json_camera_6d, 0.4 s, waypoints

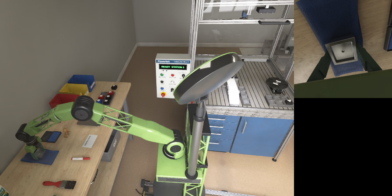R -798 418 1450, 7 78 62, 15 -62 77, 69. Base. Camera 1296, -6 -79 -62
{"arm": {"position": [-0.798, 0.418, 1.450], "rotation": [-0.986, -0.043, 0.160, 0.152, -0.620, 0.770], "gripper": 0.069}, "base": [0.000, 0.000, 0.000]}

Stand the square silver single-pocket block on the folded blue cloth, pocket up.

{"arm": {"position": [-0.798, 0.419, 1.451], "rotation": [-0.986, -0.043, 0.160, 0.152, -0.619, 0.770], "gripper": 0.088}, "base": [0.000, 0.000, 0.000]}
